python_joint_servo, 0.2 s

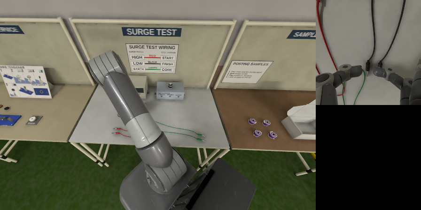R joints 5 48 -20 107 5 35 10, 521 -212 50, -9 -11 -99, 65 -76 2, 23, tips 0 -26 157, 30 122 160, 0 20 159, -30 120 161. Torso joints 880. Base. Head -45 50. Camera -5 102 895, 46 -45 -77, -71 -71 0
arm.servo_j([0.081, 0.834, -0.340, 1.874, 0.087, 0.610, 0.178])
arm.gripper.move(0.023)
arm.move_thumb(0.000, -0.026, 0.157)
arm.move_index(0.030, 0.122, 0.160)
arm.move_middle(0.000, 0.020, 0.159)
arm.move_ring(-0.030, 0.120, 0.161)
torso.move(0.880)
base.move(0.000, 0.000, 0.000)
head.move(-0.785, 0.872)

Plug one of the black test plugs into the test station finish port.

arm.servo_j([0.085, 0.862, -0.337, 1.863, 0.087, 0.594, 0.176])
arm.gripper.move(0.026)
arm.move_thumb(0.000, -0.026, 0.158)
arm.move_index(0.030, 0.125, 0.156)
arm.move_middle(0.000, 0.024, 0.160)
arm.move_ring(-0.030, 0.126, 0.156)
head.move(-0.784, 0.872)
